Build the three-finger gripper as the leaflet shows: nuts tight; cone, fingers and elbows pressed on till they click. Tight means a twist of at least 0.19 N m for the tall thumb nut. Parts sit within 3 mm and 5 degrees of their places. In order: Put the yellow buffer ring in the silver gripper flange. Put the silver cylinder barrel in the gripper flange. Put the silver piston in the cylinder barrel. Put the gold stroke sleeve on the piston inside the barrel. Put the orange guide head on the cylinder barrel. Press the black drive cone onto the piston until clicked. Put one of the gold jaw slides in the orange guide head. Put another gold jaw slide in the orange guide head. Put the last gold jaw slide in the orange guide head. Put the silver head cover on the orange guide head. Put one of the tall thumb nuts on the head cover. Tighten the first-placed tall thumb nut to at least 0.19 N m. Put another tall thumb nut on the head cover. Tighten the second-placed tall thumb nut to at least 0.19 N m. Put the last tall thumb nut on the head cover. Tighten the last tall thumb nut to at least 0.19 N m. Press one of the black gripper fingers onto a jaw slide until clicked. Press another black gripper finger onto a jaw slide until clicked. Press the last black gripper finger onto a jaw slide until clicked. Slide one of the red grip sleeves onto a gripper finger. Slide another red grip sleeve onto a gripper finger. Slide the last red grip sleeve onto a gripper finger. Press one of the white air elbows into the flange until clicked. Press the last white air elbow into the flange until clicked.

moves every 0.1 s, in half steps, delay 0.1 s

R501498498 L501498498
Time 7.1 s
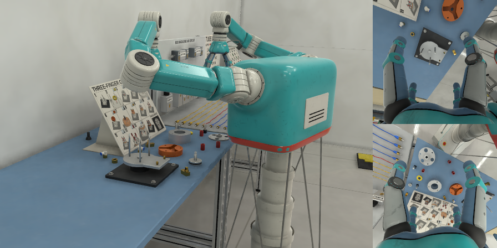C515 R535556670500600500434500425126t500427623i572500623m500572623r428500623e579533719 L469560588500600501565499576126t500573623i573500623m500427623r427500623e469540524

L501498498
R501498498e502498501 Le501494496
Re502492504 L501498498e504486493
Re503488505 Le505480488
Re503488505 L503498500e505476488
Re503488505 Le506476487
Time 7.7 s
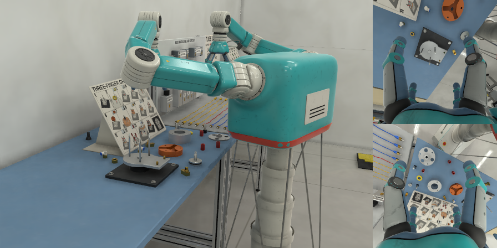C515 R535557670500600500434500425126t500427623i572500623m500572623r428500623e579531719 L469560588500600500565500576126t500573623i573500623m500427623r427500623e469537523

Re505486504 Le505476488
R501496498e505486504 L501496498e504478493
Re503488503 Le504482493
Re502494501 Le502488494
hold
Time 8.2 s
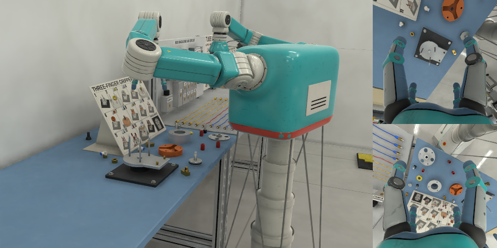C515 R535557670500600500434500425126t500427623i572500623m500572623r428500623e580528720 L469560588500600500565500576126t500573623i573500623m500427623r427500623e470531520

hold
hold
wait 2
Ri505500498r495500498
Ri512500494r488500494
Ri517500491r483500491
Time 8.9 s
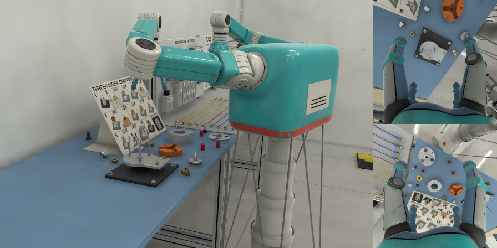C515 R535557670500600500434500425126t500427623i573500623m500572623r427500623e580527721 L469560588500600500565500576126t500573623i573500623m500427623r427500623e470531520

Ri512500493r488500493
Ri510500493r490500493
Ri505500496r495500496
Ri505500496r495500495
hold
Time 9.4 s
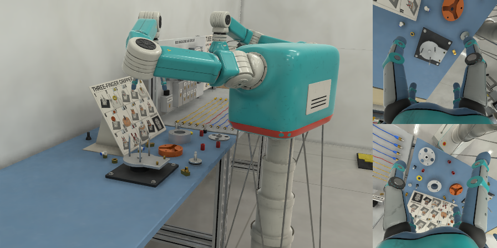C515 R535557670500600500434500425126t500427623i591500613m500572623r409500613e580527721 L469560588500600500565500576126t500573623i573500623m500427623r427500623e470530520

R500498500t500505500i505500496m500495500r495500495
R497508503500504500500t500512500m500488500e507490504
R489522509500508500500t500512500m500489500e513484509
R479542519500514500500t500510499m500490499e512488508
R469564526500522500500t500507500m500490500e509506508 L503496500
